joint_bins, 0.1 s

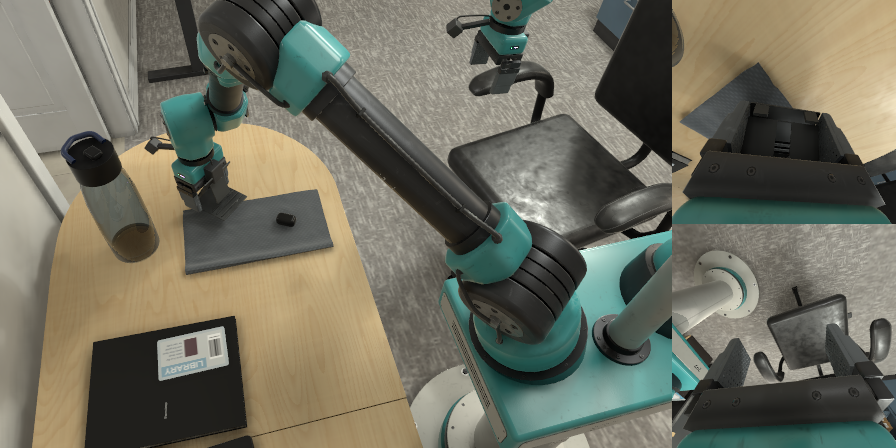R joints -33 36 113 -19 41 140, 519 18 219, 0 8 -100, 100 -1 0, 94. L joints 35 36 102 -30 34 34, 487 632 58, 0 0 -100, 71 -71 0, 77. Camera -286 546 862, 60 -15 -78, -24 -97 0

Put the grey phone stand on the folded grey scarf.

128 128 128 128 128 128 254 131 126 137 121 121 133 195
